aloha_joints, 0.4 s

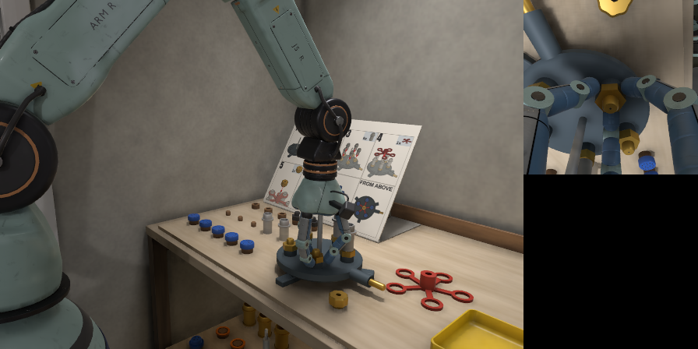R joints 10 26 112 3 34 -145, 427 -82 66, -1 0 -100, -67 74 1, 26, tips 0 -21 146, 18 10 146, -19 11 147. Torso joints 255. Camera -91 -538 379, 63 74 -23, 76 -65 0
[0.181, 0.457, 1.947, 0.053, 0.597, -2.529, 0.18, 0.000, -0.021, 0.146, 0.018, 0.010, 0.146, -0.019, 0.011, 0.147, 0.255]

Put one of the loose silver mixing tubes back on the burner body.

[0.176, 0.394, 1.936, 0.046, 0.671, -2.516, 0.28, 0.000, -0.028, 0.146, 0.024, 0.013, 0.146, -0.024, 0.014, 0.146, 0.255]
